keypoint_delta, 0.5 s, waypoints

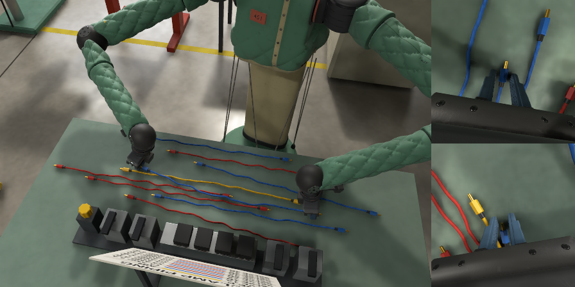R -288 1116 754, -23 97 12, 46 0 89, 20. L 341 1117 555, 25 97 -5, -21 1 -98, 26. Base. Camera 1991, 0 79 61, 100 0 0

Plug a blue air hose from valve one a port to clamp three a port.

R500500499498501496502501504 L500502500506499525495499474 B500500500
